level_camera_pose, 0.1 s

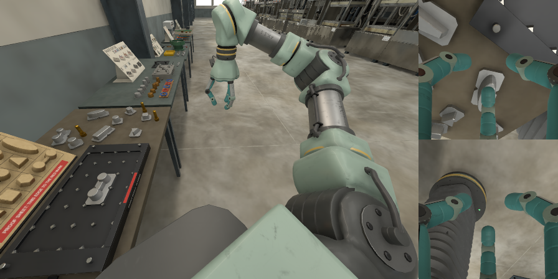R 52 262 483, 0 100 0, 100 0 -7, 43, tips 0 -30 147, 26 15 147, -26 15 147. L -504 407 1, 0 100 0, 33 0 94, 45, tips 0 31 146, 26 -15 146, -26 -15 146. Base. Camera 492, 0 69 73, 100 0 0
R513565371500600500600500493043t500500500i500500500m500500500 L374602250500600500533500594045t500500500i500500500m500500500 B500500500

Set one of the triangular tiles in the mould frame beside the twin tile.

Ri500500501m500500501 L360603245500600500507500600049t500501500i502499500m498499500
